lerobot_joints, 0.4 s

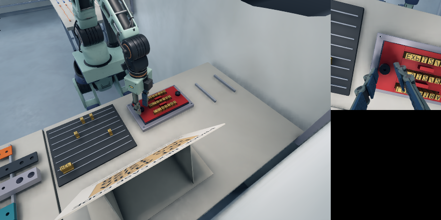R joints -4 20 4 114 -3 49 -19, 446 48 61, -4 -2 -100, -47 88 1, 42. Torso joints 313. Base. Camera 920 -140 618, -54 36 -76, 54 84 1
{"j1.pos": -3.8, "j2.pos": 19.7, "j3.pos": 3.7, "j4.pos": 113.8, "j5.pos": -2.5, "j6.pos": 49.1, "j7.pos": -19.1, "grip.pos": 31, "t1.pos": 312.6, "forward.pos": 0.0, "left.pos": 0.0, "turn_left.pos": 0.0}

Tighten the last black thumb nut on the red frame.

{"j1.pos": 3.7, "j2.pos": 18.3, "j3.pos": 11.9, "j4.pos": 116.4, "j5.pos": -5.5, "j6.pos": 45.6, "j7.pos": -58.3, "grip.pos": 31, "t1.pos": 312.6, "forward.pos": 0.0, "left.pos": 0.0, "turn_left.pos": 0.0}
